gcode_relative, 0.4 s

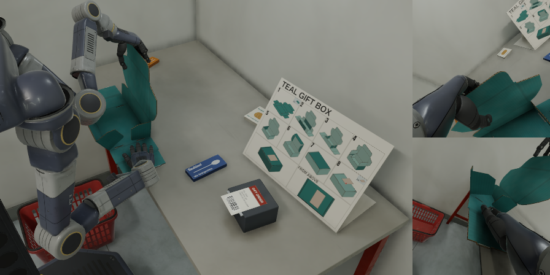R 361 -7 759, 13 27 -95, 39 87 30, 30, tips 56 104 74, 27 144 97, 4 154 102, -18 145 97, -40 123 85. L 499 192 1061, 5 -1 -100, -98 17 -5, 59, tips 15 -13 125, 21 -99 126, 4 -74 125, -12 -80 121, -27 -87 110. Base. Camera -60 -914 1774, 47 59 -66, 78 -62 0

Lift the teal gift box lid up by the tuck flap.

T1 G91 G1 X0.0 Y0.0 Z0.0 A0.0 B0.0 C0.0 S15.1
T1 M100 (index) 0.1 -0.1 0.2
T2 G91 G1 X0.0 Y0.0 Z0.0 A0.0 B0.0 C0.0 S54.4
T2 M100 (thumb) 0.0 -5.0 0.0
T2 M100 (middle) 0.0 -0.8 0.1
